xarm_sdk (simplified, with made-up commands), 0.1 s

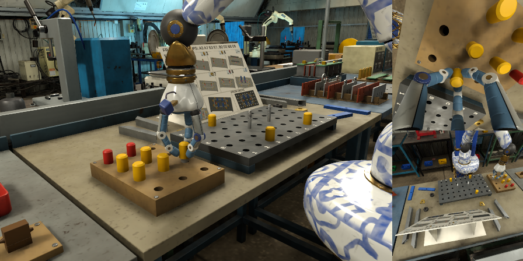R 445 214 60, 0 0 -100, 100 0 0, 18, tips 0 -19 146, 14 8 146, -14 8 146. Base. Camera -33 635 298, 69 -66 -29, -70 -72 -2
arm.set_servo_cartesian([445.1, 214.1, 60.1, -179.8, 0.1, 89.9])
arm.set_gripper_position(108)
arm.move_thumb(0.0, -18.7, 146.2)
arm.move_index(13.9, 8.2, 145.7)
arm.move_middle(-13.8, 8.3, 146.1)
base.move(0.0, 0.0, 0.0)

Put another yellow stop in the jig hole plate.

arm.set_servo_cartesian([445.2, 214.3, 83.1, -179.8, 0.1, 89.9])
arm.set_gripper_position(21)
arm.move_thumb(0.0, -2.7, 138.2)
arm.move_index(-3.9, -2.3, 134.8)
arm.move_middle(6.0, -3.9, 133.9)
